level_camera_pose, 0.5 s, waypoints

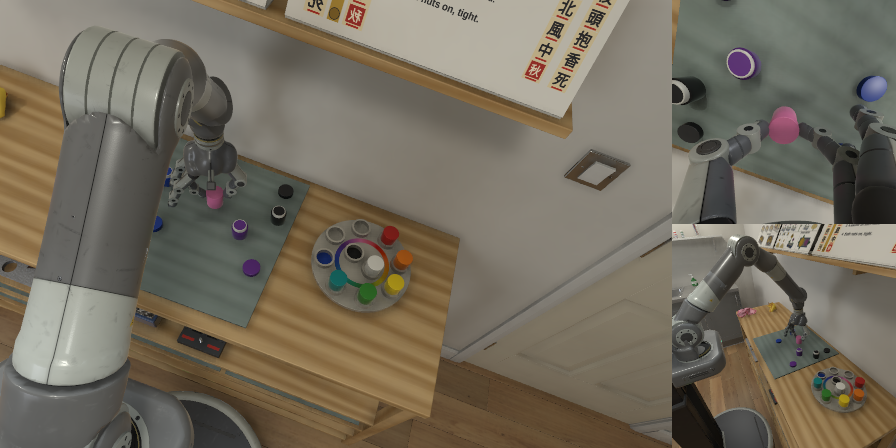R -141 846 618, 0 100 0, -99 0 -12, 35, tips 0 -31 175, 30 95 176, 0 27 178, -30 96 176. Base. Camera 926, 16 82 54, 98 -19 0
R465712405500600500401500488035t500500500i500500500m500500500r500500500 B500500500

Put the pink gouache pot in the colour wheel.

R465706405500600500401500488020t500514496m500481494r500498501
